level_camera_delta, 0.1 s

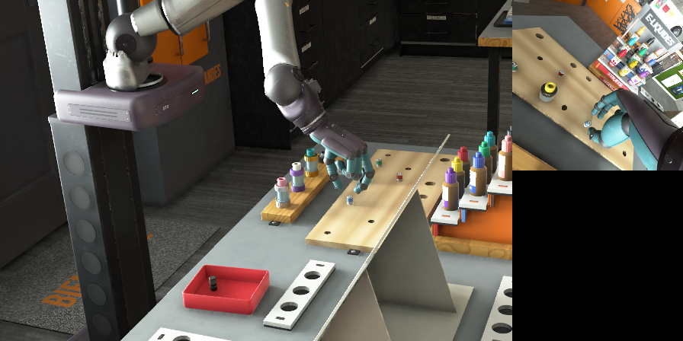R 128 679 1541, 0 100 0, 95 0 -33, 24, tips 15 27 124, 24 66 126, 6 66 126, -10 41 66, -22 39 59. Base. Camera 733, -3 38 92, 100 8 0

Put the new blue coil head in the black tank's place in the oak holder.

R498518502500500500501t500500500i500500500m500501500r500500500l500500500 B500500500
